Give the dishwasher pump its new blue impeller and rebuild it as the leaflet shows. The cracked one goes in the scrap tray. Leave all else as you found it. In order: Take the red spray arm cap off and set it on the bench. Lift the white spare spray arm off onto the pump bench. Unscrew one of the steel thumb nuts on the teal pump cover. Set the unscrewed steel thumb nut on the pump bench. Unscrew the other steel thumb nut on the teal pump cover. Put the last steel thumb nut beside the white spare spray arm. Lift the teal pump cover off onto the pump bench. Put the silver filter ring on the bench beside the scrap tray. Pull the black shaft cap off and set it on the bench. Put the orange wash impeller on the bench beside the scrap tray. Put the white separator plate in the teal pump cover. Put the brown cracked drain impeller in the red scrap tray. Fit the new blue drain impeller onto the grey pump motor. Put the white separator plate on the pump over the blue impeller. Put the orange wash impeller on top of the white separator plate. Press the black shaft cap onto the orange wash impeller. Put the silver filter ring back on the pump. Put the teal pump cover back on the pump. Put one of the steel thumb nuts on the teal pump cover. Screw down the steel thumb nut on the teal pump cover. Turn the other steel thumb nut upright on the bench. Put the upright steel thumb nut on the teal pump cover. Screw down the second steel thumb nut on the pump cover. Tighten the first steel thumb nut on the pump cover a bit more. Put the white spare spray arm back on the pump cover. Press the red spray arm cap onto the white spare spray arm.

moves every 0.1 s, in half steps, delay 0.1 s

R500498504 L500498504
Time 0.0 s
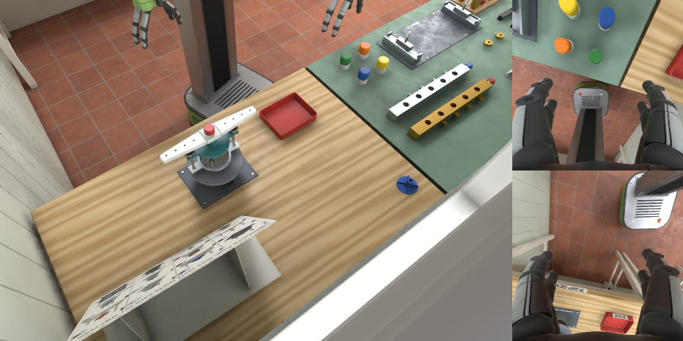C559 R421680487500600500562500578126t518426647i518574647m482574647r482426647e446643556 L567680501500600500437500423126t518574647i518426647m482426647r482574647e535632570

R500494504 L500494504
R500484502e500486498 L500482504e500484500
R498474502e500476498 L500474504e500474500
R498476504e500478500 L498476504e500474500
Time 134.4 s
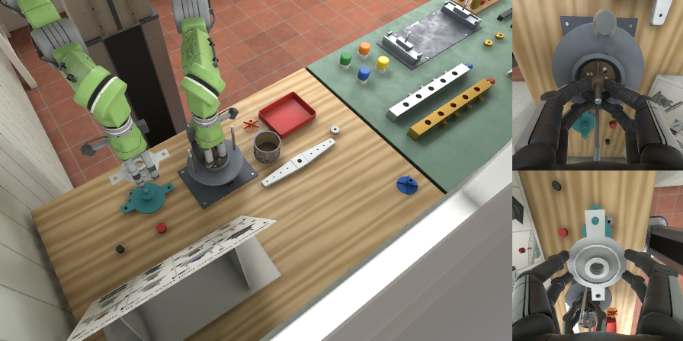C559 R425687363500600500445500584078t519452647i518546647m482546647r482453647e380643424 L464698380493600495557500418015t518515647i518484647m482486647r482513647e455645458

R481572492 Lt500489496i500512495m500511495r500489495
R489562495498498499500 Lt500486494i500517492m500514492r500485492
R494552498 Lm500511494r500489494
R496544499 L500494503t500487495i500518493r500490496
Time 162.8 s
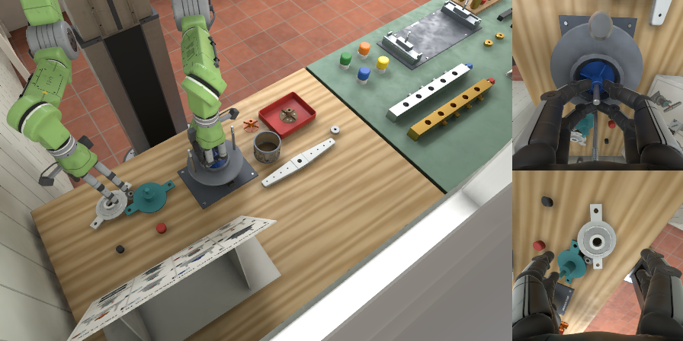C559 R396699361514599496415514550126t519426647i518573647m482574647r482427647e368651436 L465698380492599494557499418011t518512647i518485647m482494643r482506643e455643458

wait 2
R502502501t500503500i500497500m500498500r500503500 L501502503t500491496i500514494m500506497r500494497
R502506501t500509500i500492500m500492500r500508500 Lt500497499i500505498m500502499r500498499
R502508501t500512500i500488500m500489500r500512500 Lt500501500i500499500m500499500r500501500
R502508501t500510500i500489500m500490500r500511500 L501500503t500501500i500499500m500499500r500501500
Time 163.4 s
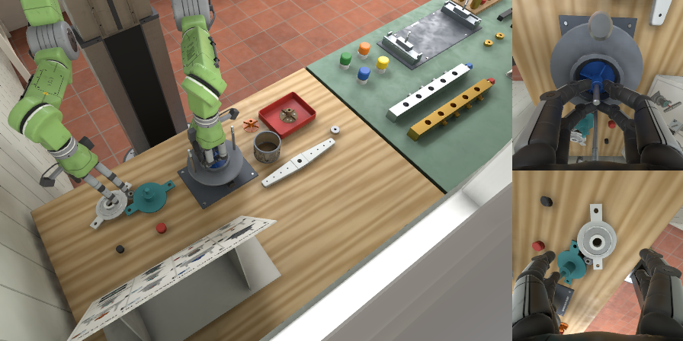C559 R396700360514599496415514550115t519435647i518565647m482566647r482435647e368651436 L465698380492599494557499418013t518513647i518484647m482493644r482507644e455643458

R503510502t500507500i500489500m500490500r500511500 Lt500502500i500499500m500498500r500502500
R503510502t500506500i500489500m500490500r500511500 L499496502t500502500i500498500m500498500r500502500
R502506501t500505500i500489500m500490500r500511500 L499494502t500506500i500495500m500493501r500506501
R501504503t500506500i500489500m500490500r500511500 L501486503t500510500i500490500m500486502r500513502
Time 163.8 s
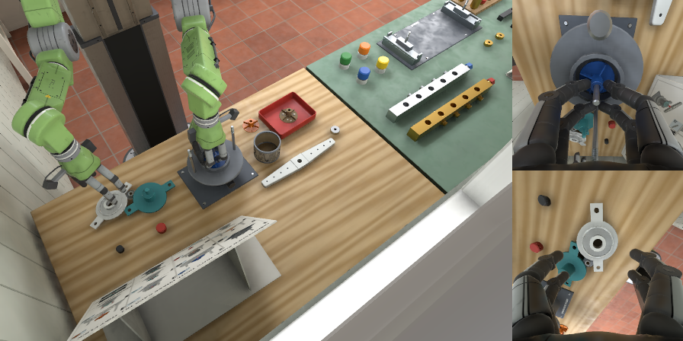C559 R397703360514599496415514550092t519444647i518552647m482554647r482448647e368652436 L465698380492599494557499418019t518516647i518481647m482490644r482510644e455643458

R501506503t500507500i500489496m500490499r500511496 L499462504i500493500m500486502r500513502
R501508503t500508500i500489491m500490495r500511491 L499434504i500496500r500511502
R502518501t500508500i500488486m500489490r500512486 L503410507m500494501
R504530501t500508496i500489488m500487485r500511488 L510402517
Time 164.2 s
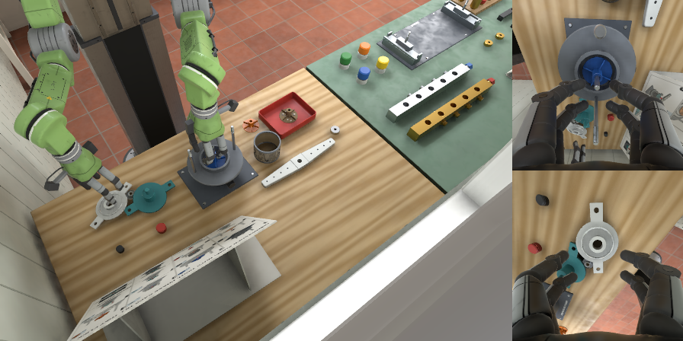C559 R397705360514599496415514551068t519453647i518536638m482540642r482464638e368653436 L465686380492599493558499418034t518525647i518475647m482477646r482523646e455639458

R507536500t500509492i500496493m500489488r500504493 L529422547503500499500
R506538502500502500500t500509490i500497497m500497494r500503497 L547454576504502498500r500501500
R506536502t500511488i500498499m500498498r500502499 L557480593505502496500
R506530502t500508496i500498499m500499499r500502499 L561494598505500496500
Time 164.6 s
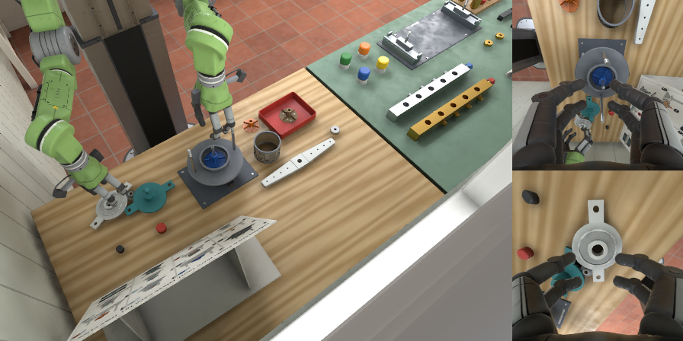C559 R398712360514599497415514551051t519464638i518531631m482531631r482469631e368654436 L472675391493600494557499418034t518525647i518475647m482475646r482524646e456635463

R505518503t500502501i500493497m500493497r500507497 L561506598505500496500
R501506503t500497501i500499500m500499500r500501500 L556516595505500496500
Rt500501495 L544542584505500496500
L531572570506500495500
